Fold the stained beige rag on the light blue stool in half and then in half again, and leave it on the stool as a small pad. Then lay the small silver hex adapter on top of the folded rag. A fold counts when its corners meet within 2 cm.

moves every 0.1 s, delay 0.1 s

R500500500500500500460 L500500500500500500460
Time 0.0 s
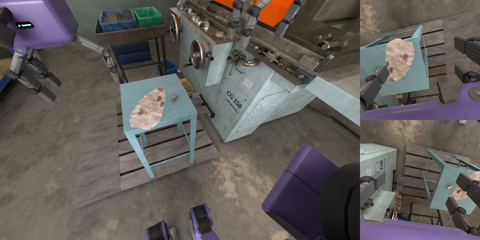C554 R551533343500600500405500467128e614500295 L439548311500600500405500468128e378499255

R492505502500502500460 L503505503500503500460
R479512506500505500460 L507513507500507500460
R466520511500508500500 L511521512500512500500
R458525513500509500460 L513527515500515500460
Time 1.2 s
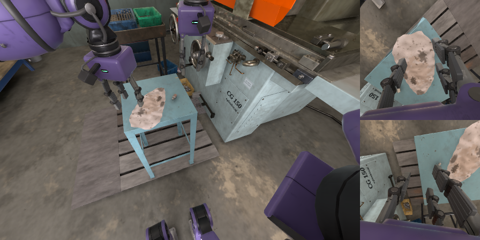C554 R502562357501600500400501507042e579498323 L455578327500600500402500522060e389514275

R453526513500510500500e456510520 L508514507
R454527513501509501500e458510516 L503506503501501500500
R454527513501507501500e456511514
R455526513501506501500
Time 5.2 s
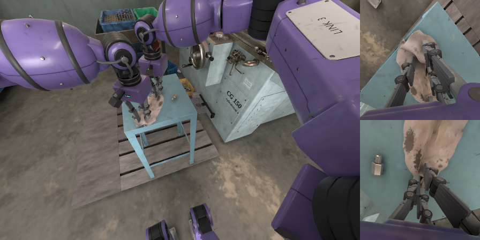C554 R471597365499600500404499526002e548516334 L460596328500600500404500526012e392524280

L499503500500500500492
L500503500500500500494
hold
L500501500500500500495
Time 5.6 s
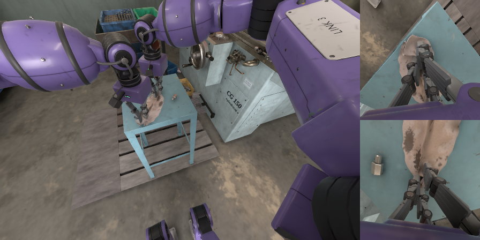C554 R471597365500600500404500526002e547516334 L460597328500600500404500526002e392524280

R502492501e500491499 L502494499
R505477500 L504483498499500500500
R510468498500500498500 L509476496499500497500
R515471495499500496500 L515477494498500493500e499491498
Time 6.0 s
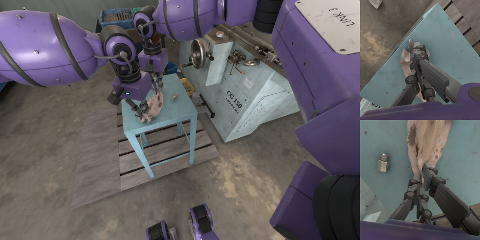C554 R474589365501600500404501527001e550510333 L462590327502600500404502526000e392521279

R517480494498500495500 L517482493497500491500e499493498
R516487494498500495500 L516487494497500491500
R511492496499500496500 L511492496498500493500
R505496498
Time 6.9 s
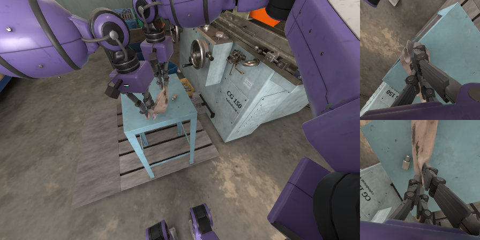C554 R480582362508600498404508526001e552506332 L469584324514599496405515526000e391520278

R495502500499500495500 L495502499497500490500
R492504500498500493500 L492503500496500487500
R491504499498500492500 L491504499496500484500
R492505499498500492500 L491504499496500483500
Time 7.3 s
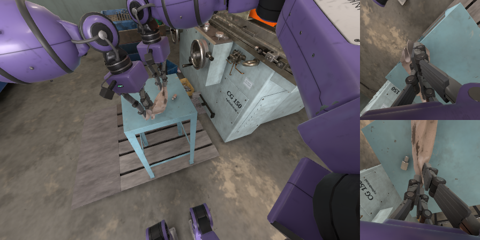C554 R478583362515599496405516526001e544507333 L467585324529595491408531525000e385526272

R491505499498500492500 L490504499495500483500
R489505500498500492500 L490505500495500483500
R488506500498500492500 L488507500495500483500
R487508500499500491500 L487508500496500483500
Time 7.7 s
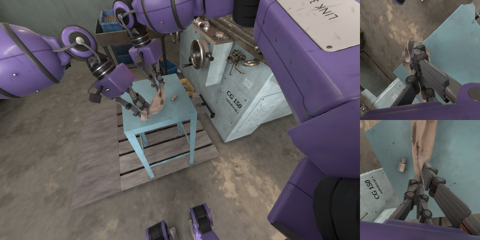C554 R473585362528596492408530525001e530510333 L461588324555582484421558521000e379534265

R487509500499500492500 L487509500496500483500
R486509501498499492500 L487509501496500484500e496528488
R486509502498499493500 L488509502496500485500e503549490
R484510502499500493500 L487510502495501485500e513571489
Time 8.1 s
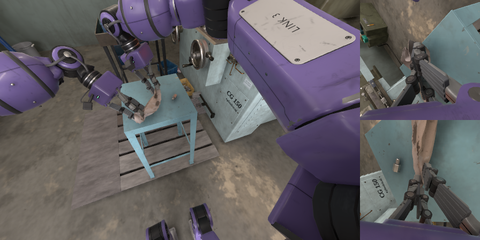C554 R467589362539592489412540524001e515516330 L456591324572567480435574518000e377549259

R483511503499500493500 L484512502495500485500e526582491
R484510503499500493500 L484511502496500487500e531571494
R488507502499500495500 L487510501497500489500e531553498
R493504501 L494506501498500494500e522531501
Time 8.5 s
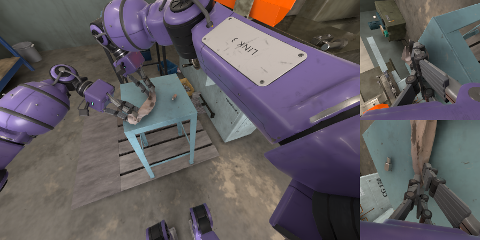C554 R460593363548587486417550523001e498524323 L449595325585547477455588513000e389578256

hold
R500500500501499499500 L501500500
hold
R499500500500500500500
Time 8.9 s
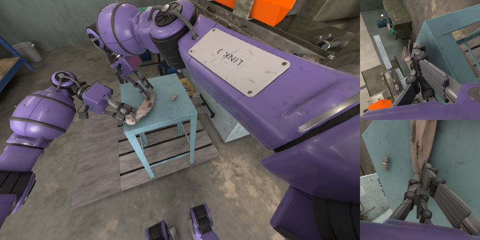C554 R459593363549586487417551523001e496525322 L448596325586546476456589512000e391581257

hold
R500501500499500500533
R500500500
R500500500
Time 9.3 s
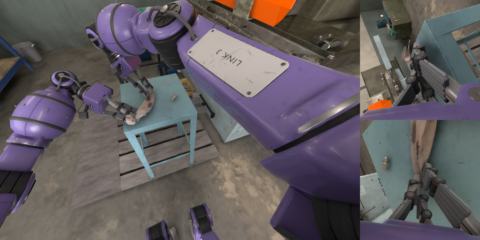C554 R459593363549586486417551523001e496526322 L448596325586546476456589512000e391581257

hold
hold
hold
hold
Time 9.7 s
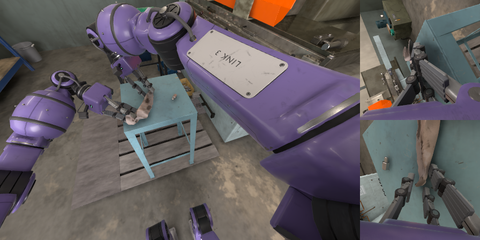C554 R459593363549586486417551523034e496526322 L448596325586546476456589512000e391581257

hold
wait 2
R496490501501500502500
R493480501502500504500
R492476500502501506500
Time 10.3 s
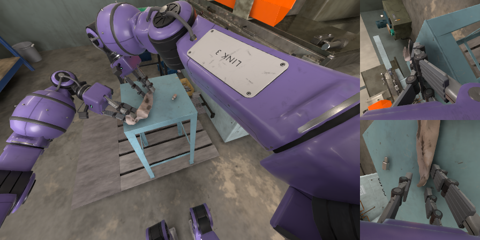C554 R458590363547587487416549523034e497522322 L448596325586546476456589512000e391581257

R494478498501502506500
R497485497500507504500
R500492496500512503500
R502497496500516503500
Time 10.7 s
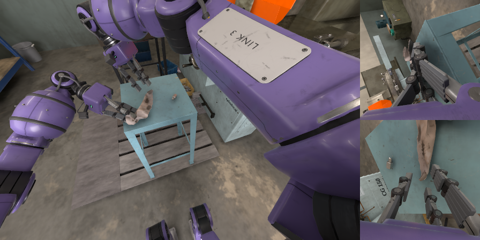C554 R456582362539591485415542532034e502517325 L448596325586546476456589512000e391581257

R503497495500517504500
R504497493500517504500
R504497492500518504500
R504498493500518504500
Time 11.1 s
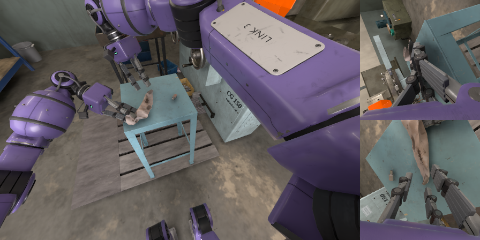C554 R457581360530593477423538551034e510515328 L448596325586546476456589512000e391581257

R504498493499518504500
R503498493499518504500e522492506
R503499494500518503500e522493505
R503499494499517502500
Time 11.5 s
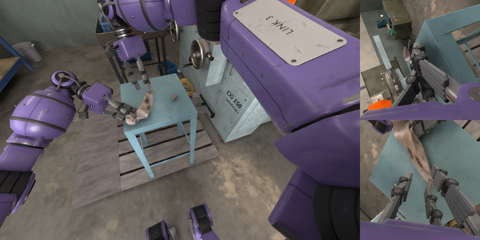C554 R459581357518594471438534571034e521513331 L448596325586546476456589512000e391581257

R503501493497517502500
R502501493494516500500
R502502494492515498500
R501503494491515497500
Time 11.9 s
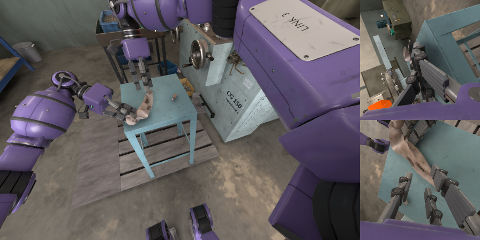C554 R460581354508591460460539583034e526515333 L448596325586546476456589512000e391581257

R501503494490515497500
R500503494490515497500
R500504494491515497500
R500504494491515497500
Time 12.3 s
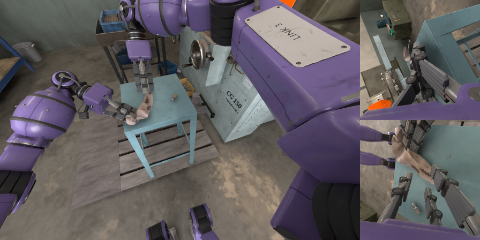C554 R460582351502585448478551583034e526519333 L448596325586546476456589512000e391581257

R501504494491516497500
R500504494491516497500
R500504494491515498500
R500503495493512498500
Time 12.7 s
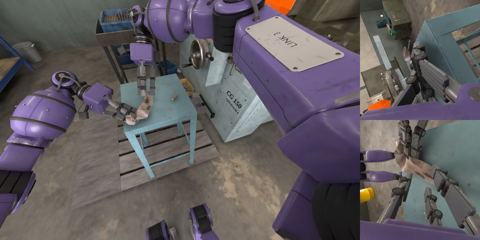C554 R460585348491577437503564577034e530524334 L448596325586546476456589512000e391581257

R500502497495508499500
R500502498497504499500
hold
R500500500500500500500
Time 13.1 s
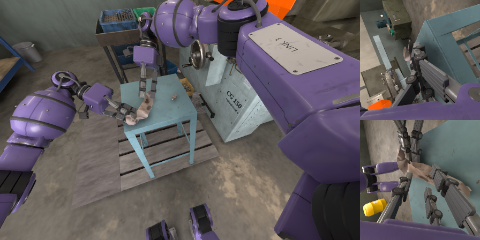C554 R460585347487574434510568573034e532525335 L448596325586546476456589512000e391581257

hold
R500501500500500500466
R500506499500502500500
R500511497500504500500
R500514496500504500500e508502501
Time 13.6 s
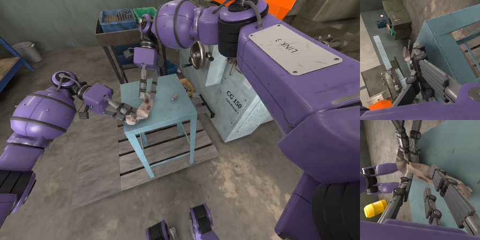C554 R460588347485574434512567573017e534526335 L448596325586546476456589512000e391581257

R500514496500504500500
R500513497500505500500
R500512497500505500500
R500510498
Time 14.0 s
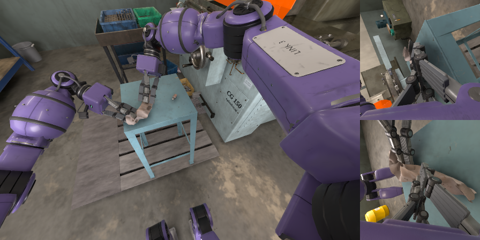C554 R460593345481574435517567572000e537527335 L448596325586546476456589512000e391581257

R499509499
R499509500
R500508500
hold
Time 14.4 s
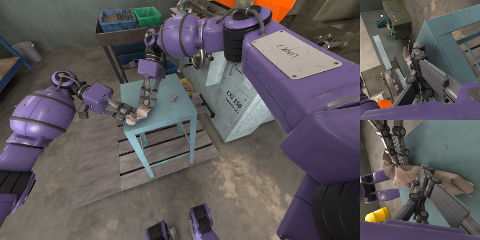C554 R460597345480574435517568572000e537530335 L448596325586546476456589512000e391581257

R500501499
hold
hold
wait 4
L500498501495498499500
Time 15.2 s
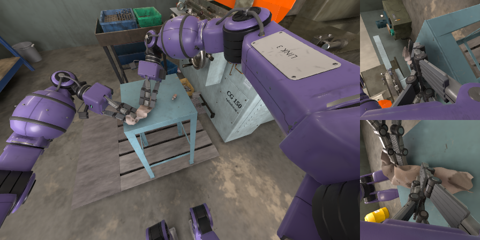C554 R460597345480574435517567572000e537530335 L448596325586546476456589512000e391581257

L500495501489495499500
L501494502486493500500
L500493503484493500500
L500492503483493500500
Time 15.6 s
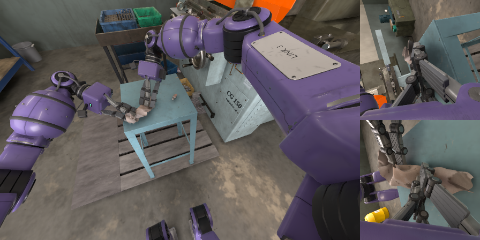C554 R460597345480574435517567572000e537530335 L448593326588540475456589490000e391580258

L500492503483493500500
L500492504483492500500
L501492504483493500500
L501493505483493500500
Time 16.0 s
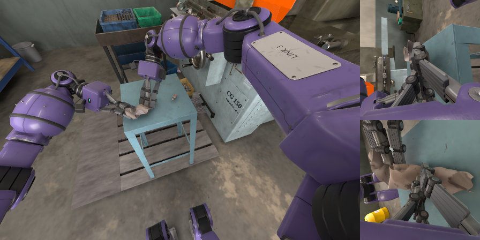C554 R460597345480574436517567572000e537530335 L449590328591534476459583463000e391578259

L501493505483493500500
L500493505483493500500
L500493506483494501500
L501493507483494501500
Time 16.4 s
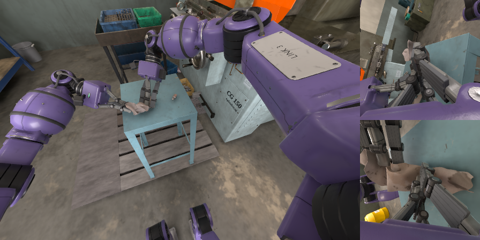C554 R460597345480574435517567572000e537530335 L449587330593529477463572441000e392577261

L502493507483494501500
L501495507483494501500
L501495508483494501500
L502496508483494501500
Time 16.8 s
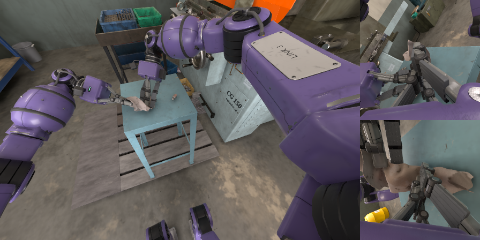C554 R460597345480574435517567572000e537530335 L449584333595524478469550419000e392575263

R501499502 L502496508482494502500
R503491508 L501497509482494502500
R505482514 L501497509484494502500
R508479515501499501500 L501498507487495502500
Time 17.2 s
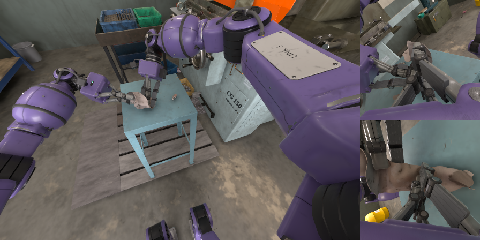C554 R461595347480574436517567572000e537528335 L450583337596521480475529408000e393573265

R514481512502497501500 L501498505490497501500
R528487505506493501500 L500499503495498500500
R541493497509489501500e538478499
R548496493511487502500 L501499499500500500500
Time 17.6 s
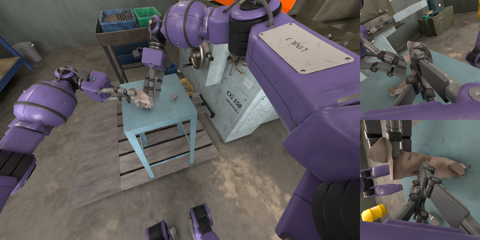C554 R470588351484578439510563577000e546521335 L450582339596520482478517404000e393573265

R548496493511486502500 L501499500499500501500
R538496498511485502500 L501500502496499501500
R526495503511485502500 L500500505492497501500
R514496506511486502500 L500501507488496502500
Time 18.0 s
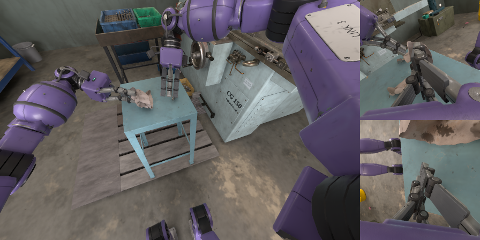C554 R488586349492587451491548587000e562515332 L450582339596520482479513403000e393572266

R507497507511486501500 L501500508485495503500
R504497507511485501500 L502500508484495503500
R502497508512485502500 L501501508485495503500
R502497509512486502500e503489497 L502501508485495503500
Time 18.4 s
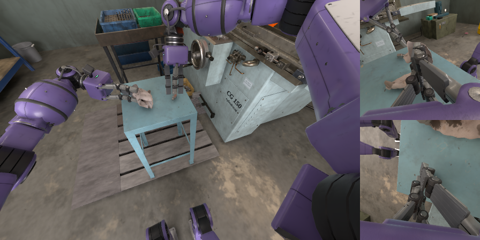C554 R492585352499594466470533590000e564511331 L451582343597520484486490402000e394570268

R502496509511486502500 L502501509485495503500
R501496509511486502500 L501502509485495503500
R501496510512486502500 L501502508486495504500
R502496510512486502500 L501502506488496503500
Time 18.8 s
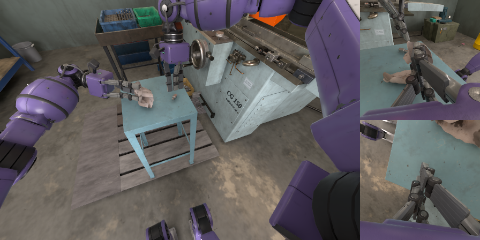C554 R493583356502599483450516585000e567507330 L452583346597522486494467406000e394568271

R501496509511487502500 L501501504492497502500
R501497507509489502500 L501501502496498501500
R501498506506492502500
R501499503503496501500 L500500500500500500500
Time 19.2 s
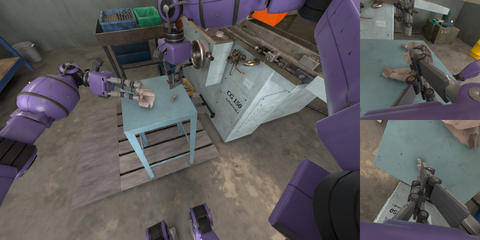C554 R493581360501600498435502576000e570506328 L452583348597523488499457410000e394568271

hold
R499500500
hold
hold
hold
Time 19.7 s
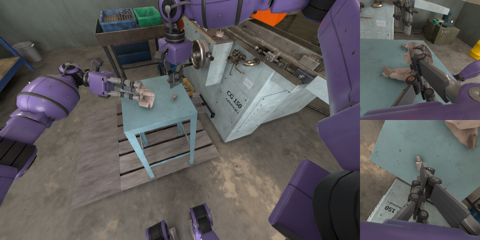C554 R493581360500600500434500575000e570506328 L452583348597523488499457410000e394568271

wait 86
R500500500500500500534 L501501506496499501500
L502503513491497502500
L504505517488496503500
L503506518487496504500
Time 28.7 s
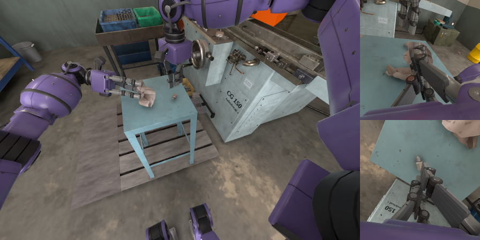C554 R493581360500600500434500575016e570506328 L453585353596524488504445416000e398566275

L503506516486495505500
L502507513486495505500
L502507510489496504500
L501505507492497503500
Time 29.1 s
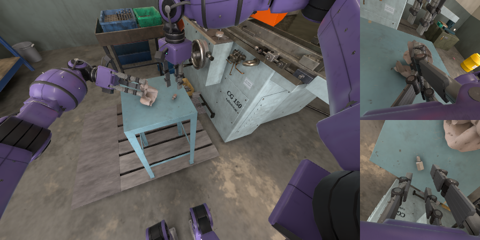C554 R493581360500600500434500575034e570506328 L454587358596528489512432428000e403562281

hold
L500501501
L500501500500499500500
hold
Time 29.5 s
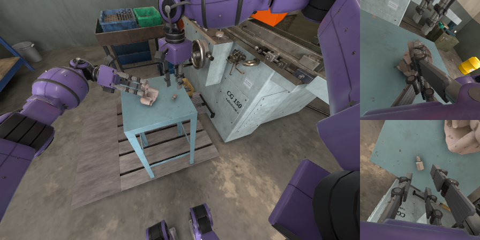C554 R493581360500600500434500575034e570506328 L454588359595528490514430430000e404562282

hold
L500503501496499501500
L500507501492497503500
L500508500489495504500
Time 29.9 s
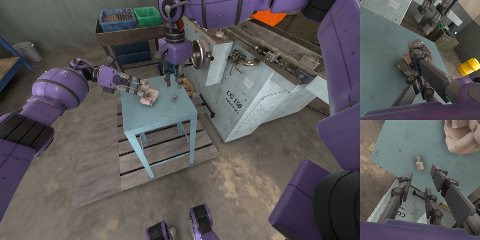C554 R493581360500600500434500575034e570506328 L454589360595530491517426435000e404562282

L499507498487495504500
L499505497486494505500
L499504497486494505500
L498504496486494505500
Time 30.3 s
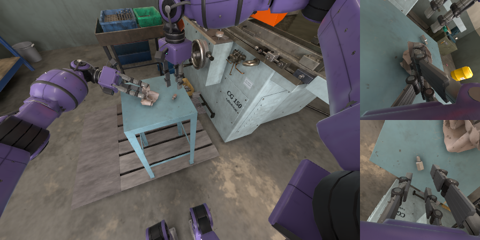C554 R493581360500600500434500575034e570506328 L454592358593535492528415456000e401562280

L499503496486494505500
L499503496487494505500
L499503496488494504500
L499502497490495504500
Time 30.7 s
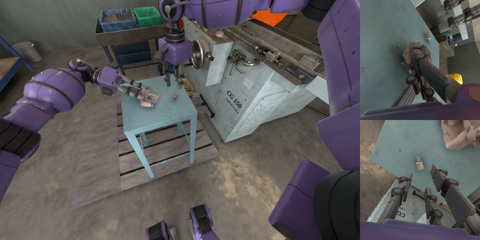C554 R493581360500600500434500575034e570506328 L453593357591540493537411474000e397561277

L499502497493497503500
L500501499496498501500
hold
L500500500500500500500
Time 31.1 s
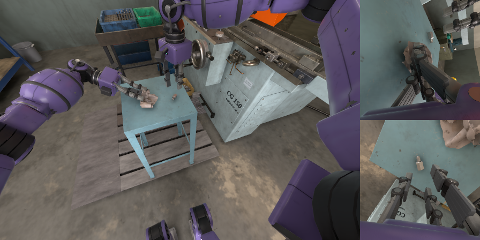C554 R493581360500600500434500575034e570506328 L453594356591542493540410482000e396560276

hold
L500499500501501500500
L499495500504502499500
L499491500508504497500
L497488499511505496500
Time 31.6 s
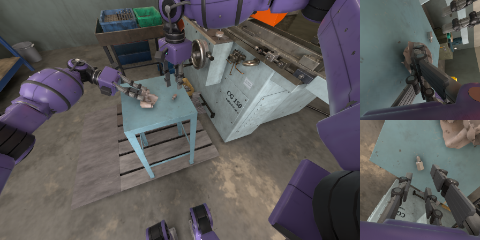C554 R493581360500600500434500575034e570506328 L453592356591541493538411477000e396560276

L495488497513506495500
L494491496511505495500
L495495495508504497500
L497497497
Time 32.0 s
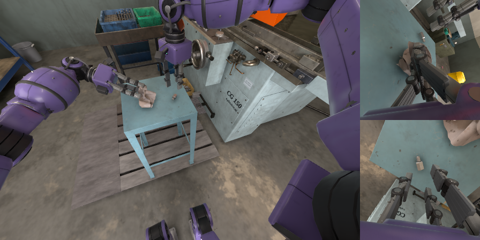C554 R493581360500600500434500575034e570506328 L451588354593536492530414458000e395561275

hold
hold
hold
L495501497498499500500
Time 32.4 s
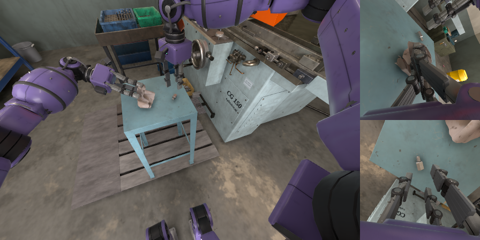C554 R493581360500600500434500575034e570506328 L450587354593536492529414457000e395561275

L491503495495498501500
R500499500 L493506496492497503500
L498507497491496504500
L501508498491495504500
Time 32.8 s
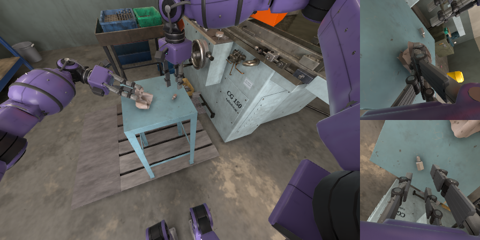C554 R493581360500600500434500575034e570506328 L448589353592538492534412468000e392560273

R500500500 L502509498491496503500
L503508499492497502500
L503506500494497502500
L502503500497498502500
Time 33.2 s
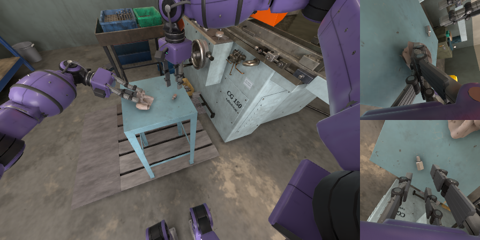C554 R493581360500600500434500575034e570506328 L449593352591541493540410481000e392561272

L500501499
hold
hold
R500500500500500500466 L500497500504502498500
